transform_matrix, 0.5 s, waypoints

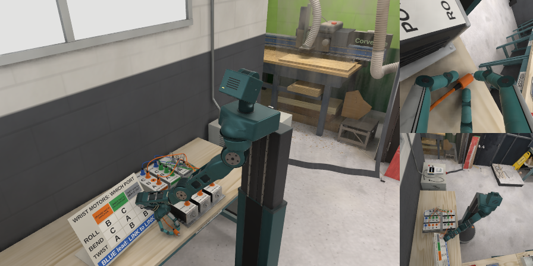R 241 -265 26, -22 71 -67, 77 55 33, 35, tips 0 -26 152, 22 13 152, -22 13 152. Base. Camera 852 757 1252, -54 -69 -48, -78 62 -2
matrix: -0.600 0.770 -0.219 0.241 0.443 0.547 0.710 -0.265 0.667 0.329 -0.669 0.026; gripper: 0.035; thumb: 0.000 -0.026 0.152; index: 0.022 0.013 0.152; middle: -0.022 0.013 0.152
base: 0.000 0.000 0.000

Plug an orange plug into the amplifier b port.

matrix: -0.530 0.840 -0.115 0.242 0.524 0.431 0.734 -0.262 0.667 0.329 -0.669 0.025; gripper: 0.021; thumb: 0.000 -0.021 0.151; index: 0.016 0.009 0.151; middle: -0.018 0.010 0.152
